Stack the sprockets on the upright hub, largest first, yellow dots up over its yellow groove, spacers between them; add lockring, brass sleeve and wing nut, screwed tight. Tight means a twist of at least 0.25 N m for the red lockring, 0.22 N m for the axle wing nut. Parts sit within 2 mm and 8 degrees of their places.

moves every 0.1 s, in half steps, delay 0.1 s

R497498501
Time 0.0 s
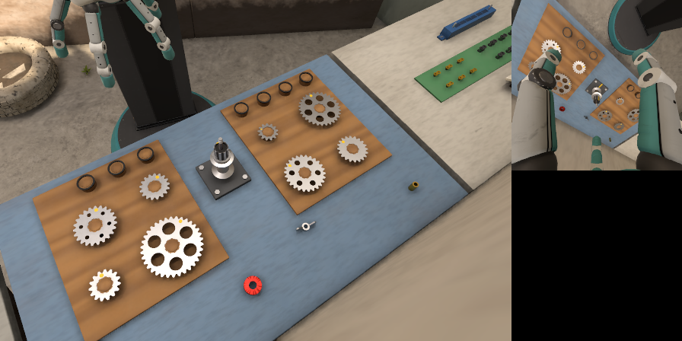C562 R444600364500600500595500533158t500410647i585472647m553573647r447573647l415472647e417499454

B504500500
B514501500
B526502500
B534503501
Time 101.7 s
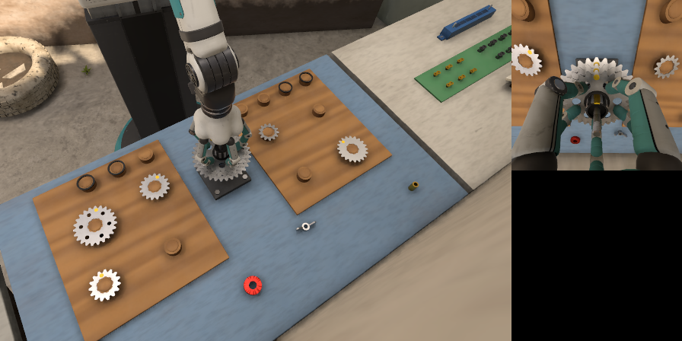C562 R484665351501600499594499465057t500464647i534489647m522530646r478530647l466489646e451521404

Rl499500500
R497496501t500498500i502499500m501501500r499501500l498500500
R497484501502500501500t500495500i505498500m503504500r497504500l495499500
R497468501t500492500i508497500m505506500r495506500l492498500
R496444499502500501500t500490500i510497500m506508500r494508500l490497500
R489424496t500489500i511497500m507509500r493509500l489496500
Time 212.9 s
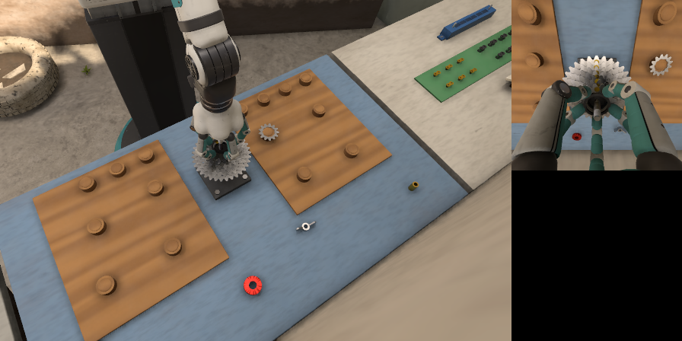C562 R484660351500600500593500464040t500472647i527491647m516523646r484523646l474491646e450519407

hold
hold
Ri497500499r502496498
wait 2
R497500501
R497502501
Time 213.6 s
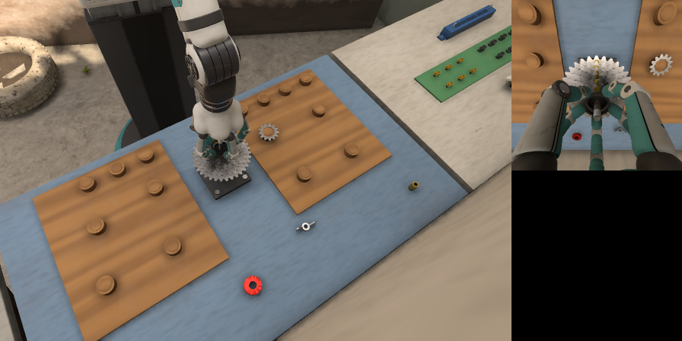C562 R484660351500600500593500464040t500472647i527491647m516523646r484523646l474491646e450519407

hold
hold
hold
hold
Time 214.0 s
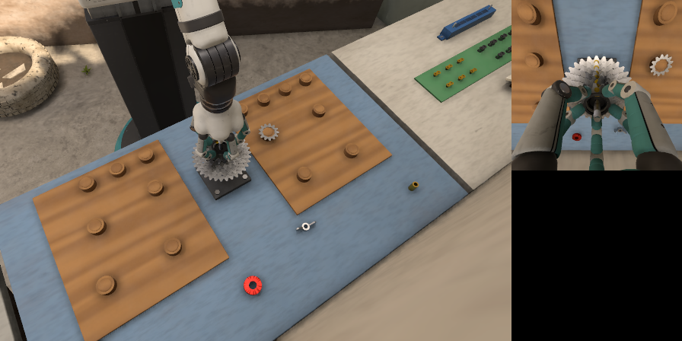C562 R484661351500600500593500464040t500472647i527491647m516523646r483523646l474491646e450519406

hold
Rt500501499i498501499m499499499r501499499l501500499
Rt500499500i499500500m500499500r500499500l501500500
Ri501500500m500501500r500501500l499500500
Rt500499500m501501500r500501500l499500500
Rt500499500i502499500m501501500r499501500l499500500
Rt500498500i502499500m501502500r499501500l498500500
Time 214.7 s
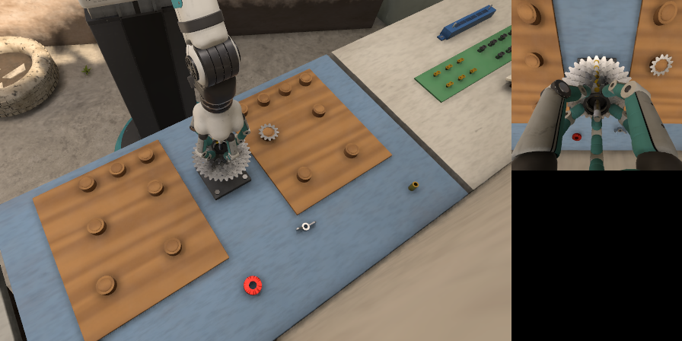C562 R484661351500600500593500464042t500471647i527491646m517523646r483524646l473491646e450519406

Rt500494500i506498500m503504500r497504500l495499500
Rt500490500i509497500m504506500r496506500l493498500
Rt500492500
Rt500497500i505499500
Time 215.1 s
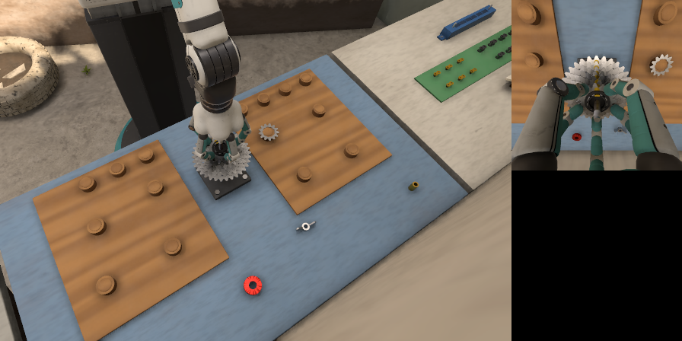C562 R484661351500600500593500464051t500465646i532489646m520527646r480527646l469490646e450519406

Rt500501500i501500500
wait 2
Rm500500501
hold
R499496502
R499490502
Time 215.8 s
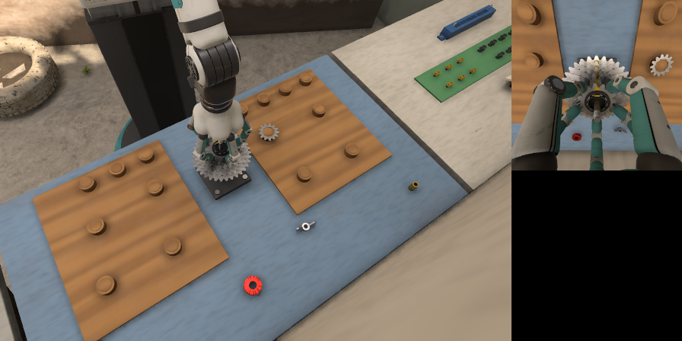C562 R484661351500600500593500464058t500463646i536488646m522530647r478530646l465489646e450519406

R497478501
R497466501
R501458504
R507452509
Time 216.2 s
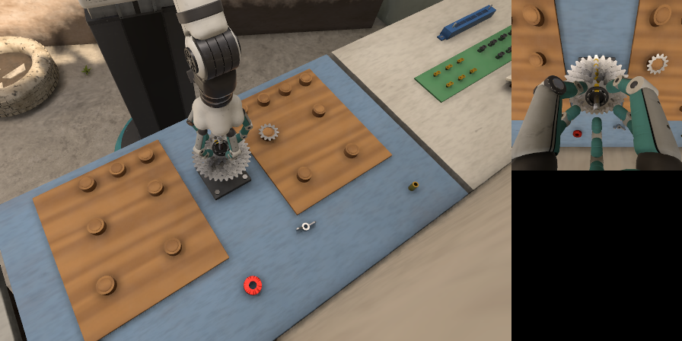C562 R485656351500600500593500464058t500463646i536488646m522530647r478530646l465489646e449517408

R519456519501496504500
R532468530500490511500
R544480539498486516500
R552492546500484519500
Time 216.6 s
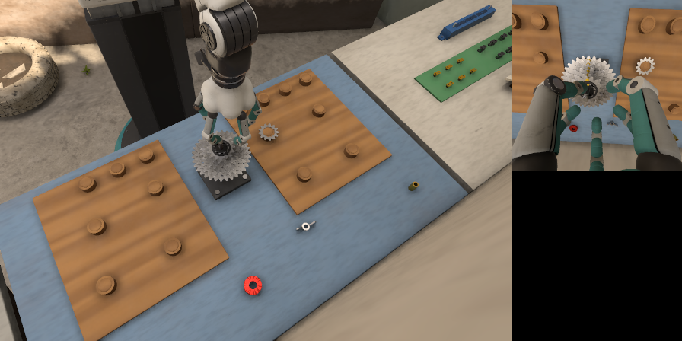C562 R490648356495600499595505468058t500463646i536488646m522530647r478530646l465489646e449514414

R554500551499482521500
R556502552499480521500
R556504552500480523500
R556506552500478525500
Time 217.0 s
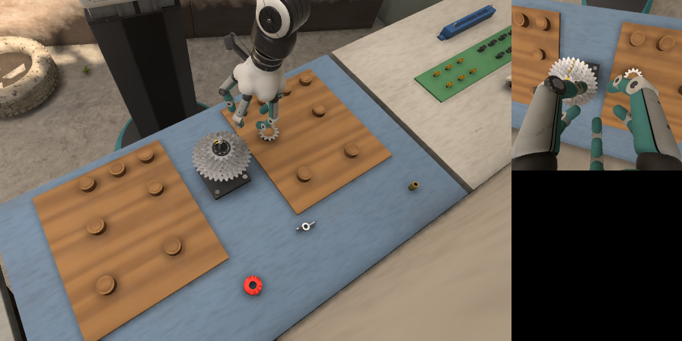C562 R502648366480598497596519481058t500463646i536488646m522530647r478530646l465489646e458516418

R554510551500478525500
R554514551499476527500
R552524550499476527500
R549534547499476527500
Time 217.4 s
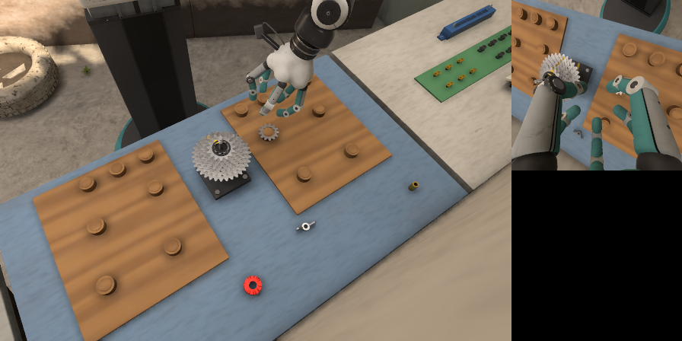C562 R513651377461592491592539497058t500463646i536488646m522530647r478530646l465489646e471523422

R543544541499476527500
R535554534499476527500
R526562528500478525500
R517570519500478523500
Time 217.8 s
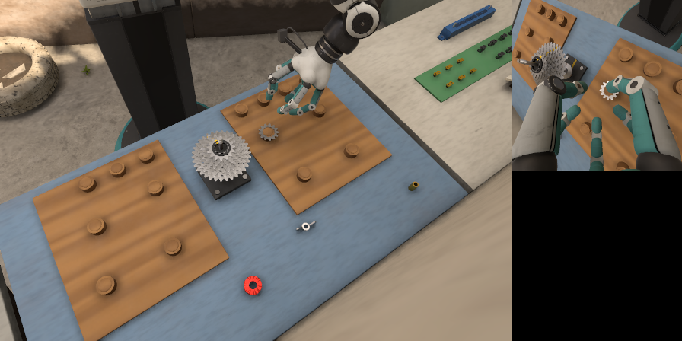C562 R522661385445582482581557512058t500463646i536488646m522530647r478530646l465489646e486537426

R509572512498478523500
R502570507498480523500
R499562504499482521500
R497552501498484516500
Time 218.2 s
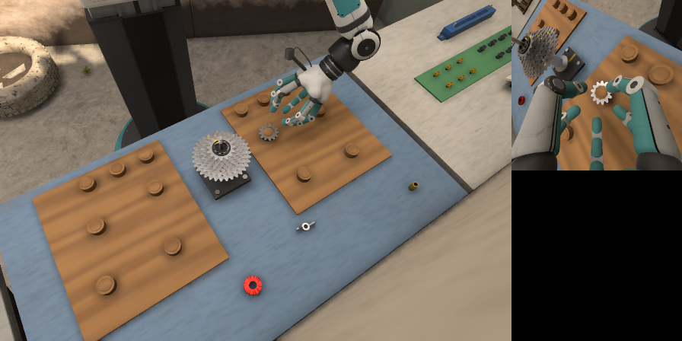C562 R524676387435571473567570523058t500463646i536488646m522530647r478530646l465489646e497555428

R497538501500486513500
R497522503499490510500
R499510502498494506500
R497504501499496502500
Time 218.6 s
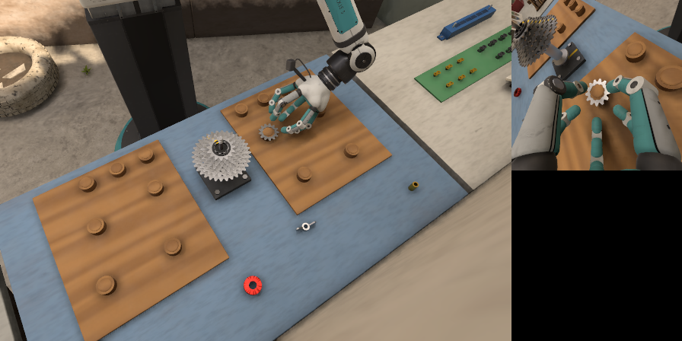C562 R524683387431565466558576528058t500463646i536488646m522530647r478530646l465489646e501566429

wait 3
Rt500501500i502500500m499499500r501499500l498499500
hold
Rl498499500
Rt500501500i502499500m499499500r501499500l498499500
Ri502499500l498499500
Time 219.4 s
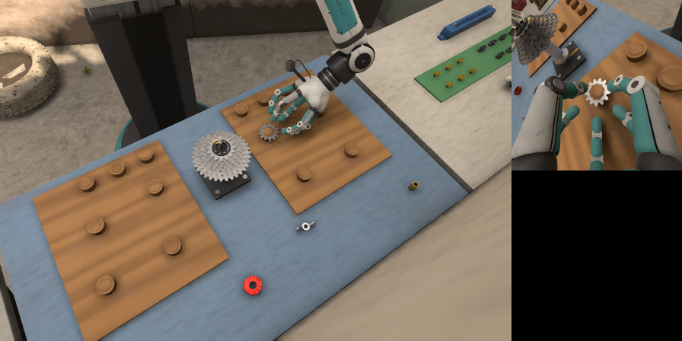C562 R524684387432564466557577529055t500464646i538488646m521529647r479529646l463488646e501567430

Rt500501500i502499500l497499500
Rt500501500i502499500m499499500r500499500
Ri502499500l497499500
Rt500501500i502499500r500499500
Rt500501500i502500500m499499500r501499500l497499500
Ri502500500
Rt500501500
Rt500509500m496494501r505494501
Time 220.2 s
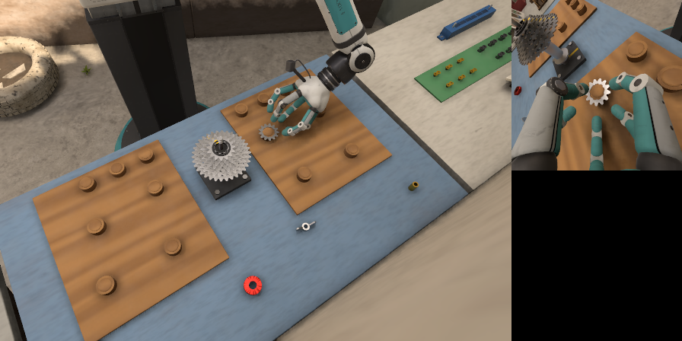C562 R524684387432564466557577529051t500466646i542486646m519527647r480527646l458486646e501567430

Rm496494501
Rm496494501r504494501
Rm496494500r504493500
Rm496494500r504493500
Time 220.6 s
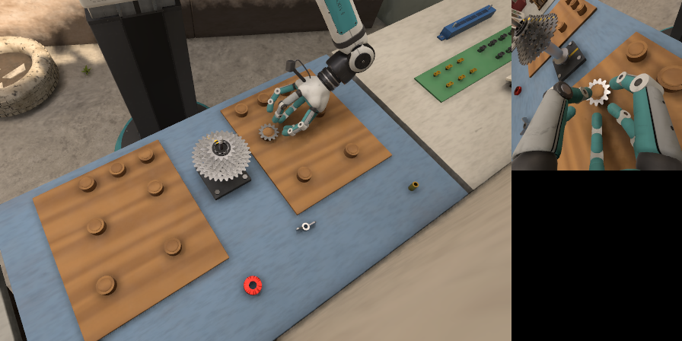C562 R524684387432564466557577529036t500475646i543486646m515521648r485522647l457486646e501567430

Rm495494500r505494500
Rm495494500r505494500
Rm495493498r505494499
Rm495493498r505493499
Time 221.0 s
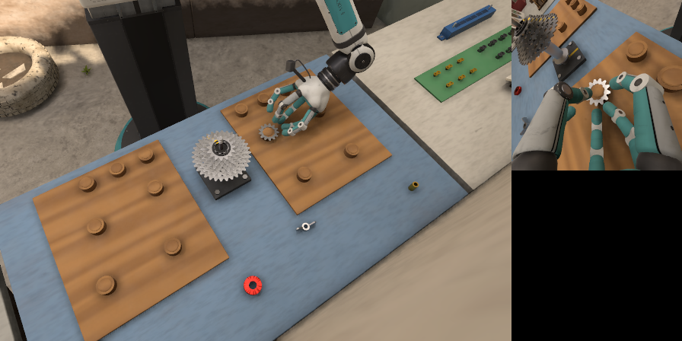C562 R524684387432564466557577529024t500475646i543486646m510514648r490514648l457486646e501567430

hold
hold
hold
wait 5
R497508501501500496500
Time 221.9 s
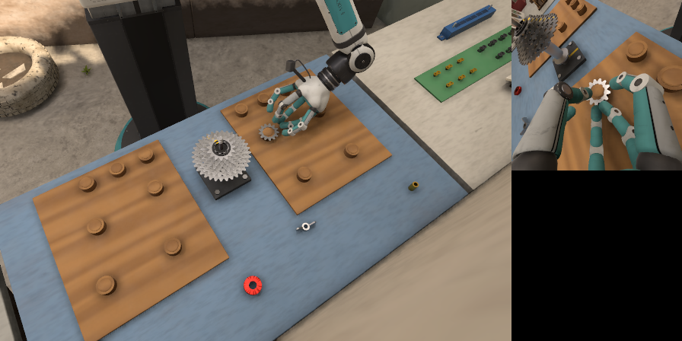C562 R524684387432564466557577529015t500475646i543486646m507509647r493509647l457486646e501567430

R497520501503500492500
R497524501505500491500
R497522501505500493500
R496518501502500494500
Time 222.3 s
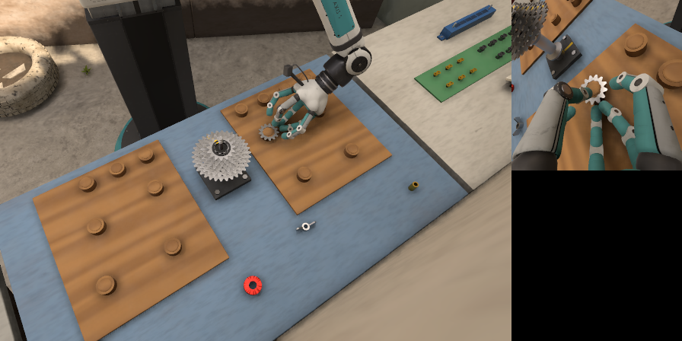C562 R524688386435568467561573531015t500475646i543486646m507509647r493509647l457486646e501568429

R496512501
R496508501
R496506501
hold
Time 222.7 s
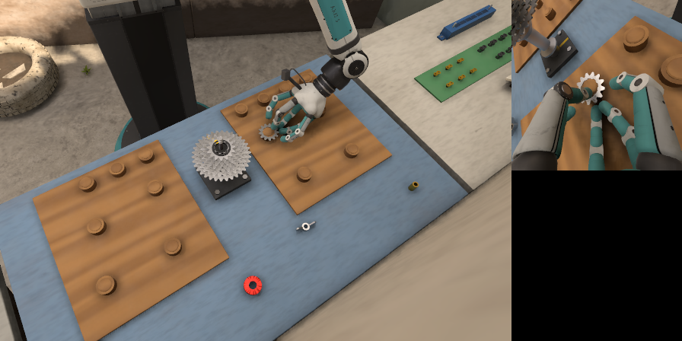C562 R523691386436569468562572531015t500475646i543486646m507509647r493509647l457486646e501569428

hold
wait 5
R494498500
R490498499
R489498496
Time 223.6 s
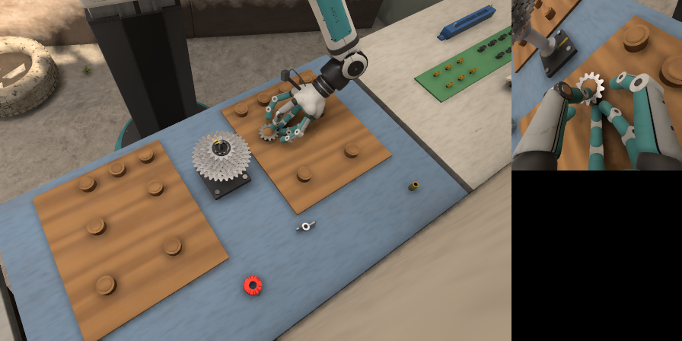C562 R523691386436569468562572531015t500475646i543486646m507509647r493509647l457486646e501569428

R491498497
R492498497
R492498497
hold
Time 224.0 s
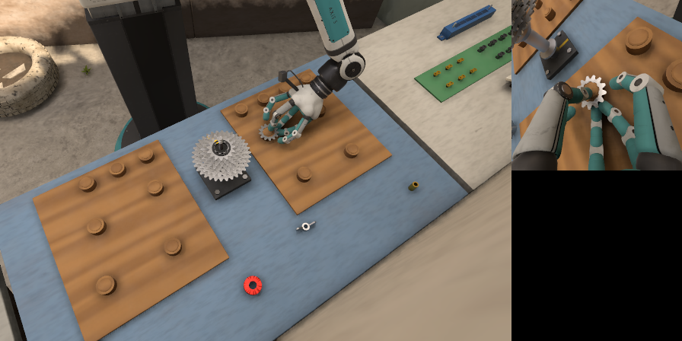C562 R522691385436570468562572531015t500475646i543486646m507509647r493509647l457486646e501568427

hold
R497496501
R497492501
R497492501
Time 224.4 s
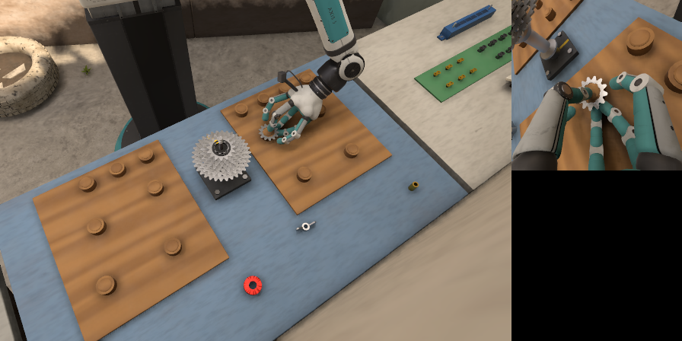C562 R521691385436570468562572531015t500475646i543486646m507509647r493509647l457486646e501568427

R497492501
hold
R497496501
hold
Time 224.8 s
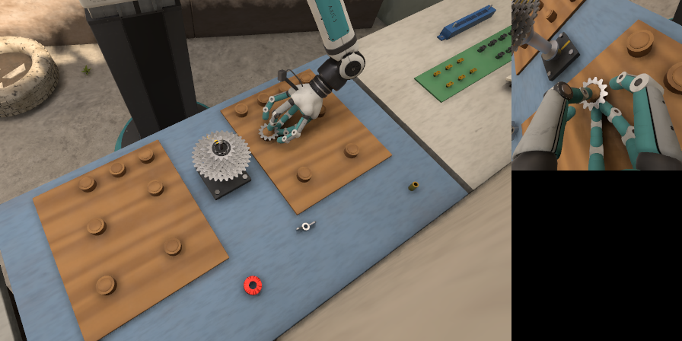C562 R521690385436569468562572531015t500475646i543486646m507509647r493509647l457486646e500567427

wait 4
Rt500504500
hold
Rt500504500
Rt500504500
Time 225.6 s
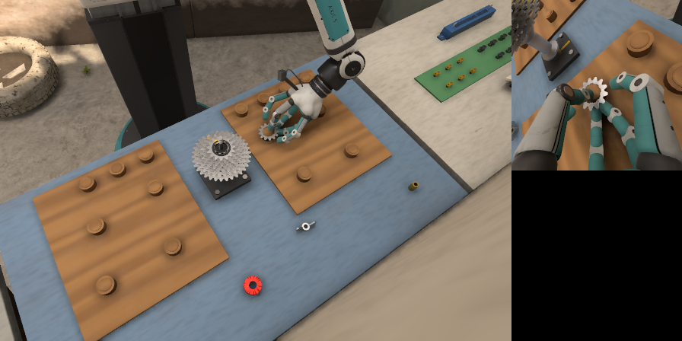C562 R521690385436569468562572531013t500479646i543486646m507509647r493509647l457486646e500567427

Rt500504500
Rt500504500
Rt500504500
Rt500504499
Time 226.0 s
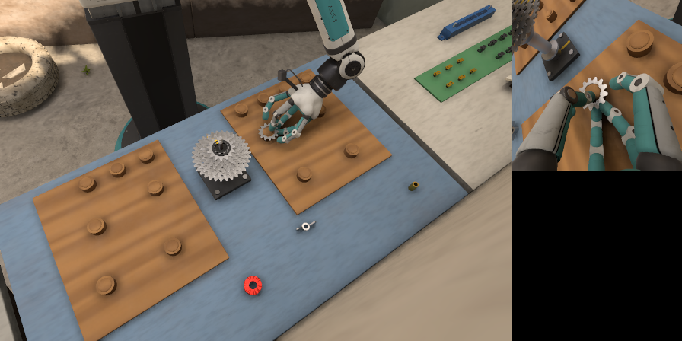C562 R521690385436569468562572531010t500483646i543486646m507509647r493509647l457486646e500567427

Rt500504499
Rt500504499
Rt500504499
Rt500504499
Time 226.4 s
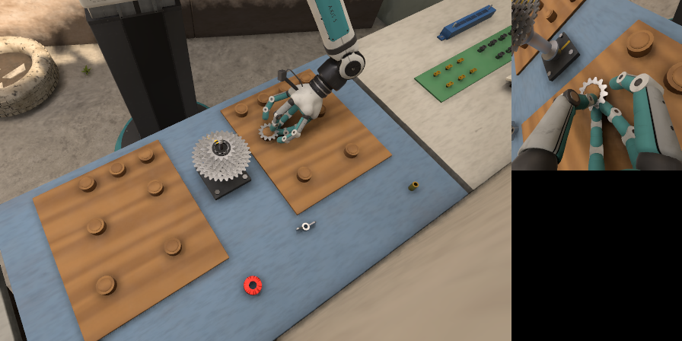C562 R521690385436569468562572531007t500488645i543486646m507509647r493509647l457486646e500567427

Rt500504499
Rt500504499
Rt500504499
Rt500504499
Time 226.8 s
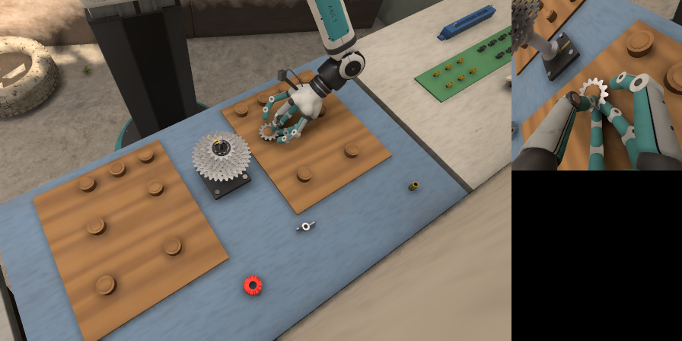C562 R521690385436569468562572531005t500491645i543486646m507509647r493509647l457486646e500567427

Rt500504499
R497496501t500504499
R497492501t500504499
R497490501t500504499r502497498
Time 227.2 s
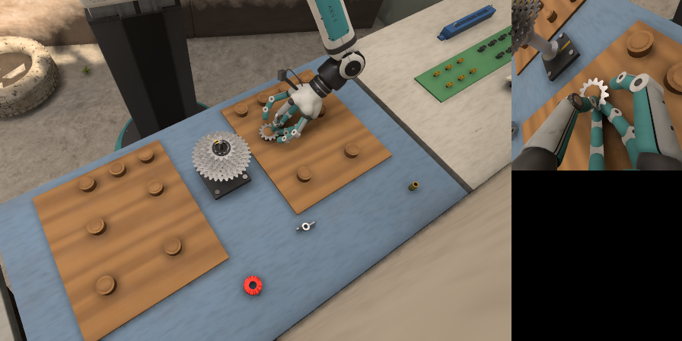C562 R521690385436569468562572531005t500493646i543486646m507510647r493510648l457486646e500567427

R496490501t500504499r503496497
R496490501t500505498r502496498
R496490501t500506497r502496498
R496490501t500506496
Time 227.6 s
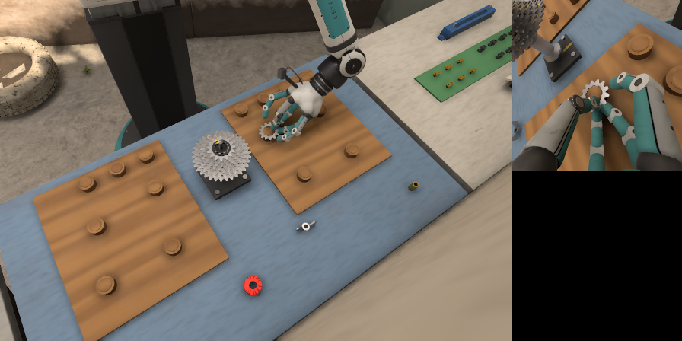C562 R521688385436569468562572531004t500494646i543486646m507510647r493510647l457486646e500565427

R496488501m499497499
R494488500t500504496
R494490498
R494490498t500502498m499496499r502495497
